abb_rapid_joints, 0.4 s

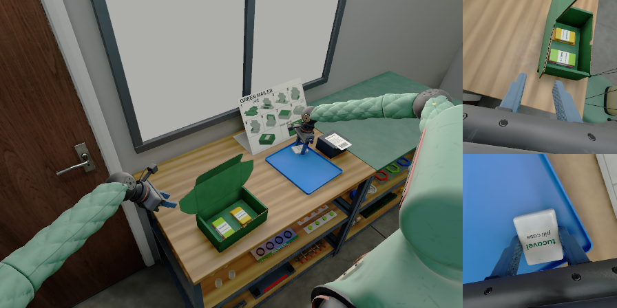R joints 89 59 -118 78 101 -58 -57, 824 -561 17, 3 10 -99, 96 -29 0, 54. L joints 94 60 -106 111 118 -47 -50, 719 204 221, 3 -65 -76, -100 -7 2, 40. Torso joints 761. Base. Camera 50 389 1022, 62 -42 -66, -56 -83 0
T_ROB_R: MoveAbsJ [88.6,58.6,-117.7,78.5,101.0,-57.8,-57.2], vmax, fine, tool0;
T_ROB_R: g_MoveTo 53.8;
T_ROB_L: MoveAbsJ [93.7,60.3,-106.3,111.4,118.0,-47.0,-49.9], vmax, fine, tool0;
T_ROB_L: g_MoveTo 40.4;
Set_torso [761.4];
Set_base [0.0,0.0,0.0];

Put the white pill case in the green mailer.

T_ROB_R: MoveAbsJ [90.6,59.2,-118.3,80.0,101.0,-58.9,-56.1], vmax, fine, tool0;
T_ROB_R: g_MoveTo 43.8;
T_ROB_L: MoveAbsJ [93.9,60.4,-106.3,111.5,118.1,-47.2,-49.8], vmax, fine, tool0;
Set_torso [758.3];
